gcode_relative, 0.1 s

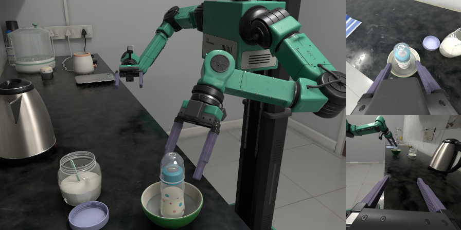R 400 -191 104, 26 94 -23, 96 -27 0, 80. L 446 429 108, 53 37 -77, 57 -82 0, 67. Camera 656 912 441, -34 -86 -38, -93 37 0

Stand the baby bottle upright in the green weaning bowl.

T2 G91 G1 X-4.6 Y-2.9 Z11.0 A0.0 B0.0 C0.0 S71.3
